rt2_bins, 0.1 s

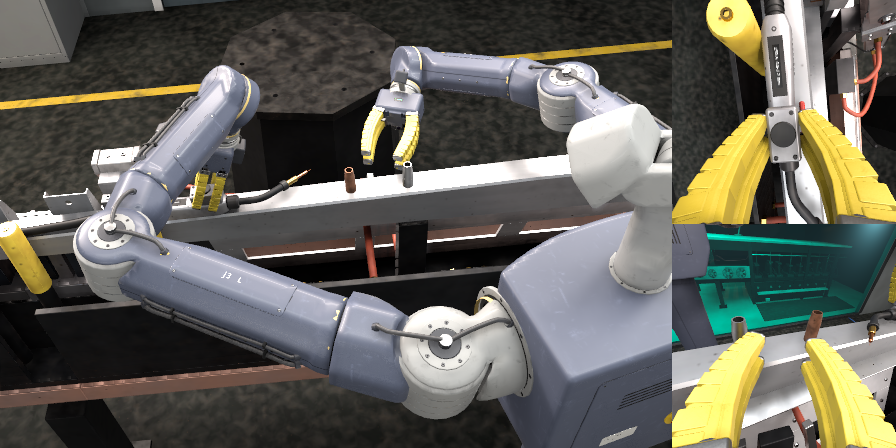R 581 103 1102, -78 59 -23, 61 79 -3, 44. L 610 451 1102, 8 34 -94, 97 -26 -1, 31. Camera -341 451 2008, 65 -17 -74, -32 -95 -6

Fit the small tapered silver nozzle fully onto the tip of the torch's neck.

0 123 118 128 128 129 129 154 128 128 128 128 128 128 247
